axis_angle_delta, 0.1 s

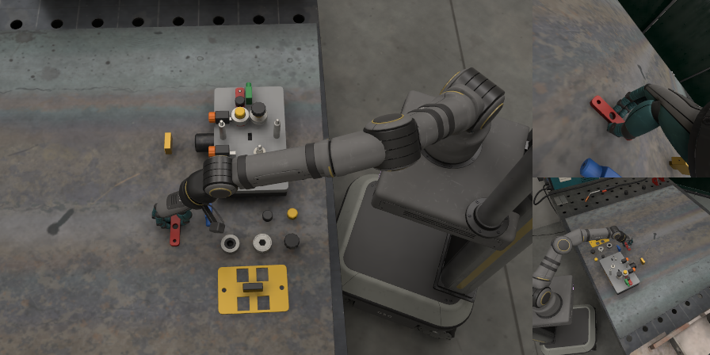R 548 400 16, 0 0 -100, 92 39 0, 20, tips 13 23 105, 20 55 106, 5 55 106. Base. Camera 216 764 1215, 14 -40 -91, -93 -36 1

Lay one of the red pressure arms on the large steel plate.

position: 0.0 -0.1 1.6; gripper: 3.8; thumb: 0.0 -1.0 -0.1; index: 0.0 1.0 -0.1; middle: 0.0 0.8 0.0
base: 0.0 0.0 0.0
